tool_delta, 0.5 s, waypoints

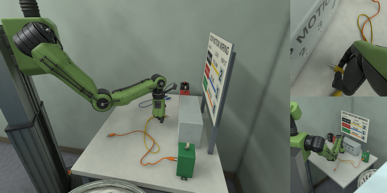R 90 507 745, 21 84 50, -22 53 -82, 3, tips 18 34 106, 18 57 108, 6 45 63, -10 43 56. Base. Camera 1406, -1 45 89, 100 2 0

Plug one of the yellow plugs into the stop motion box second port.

R533500503499502501497t500507496i501492496m500500500r500500500 B500500500
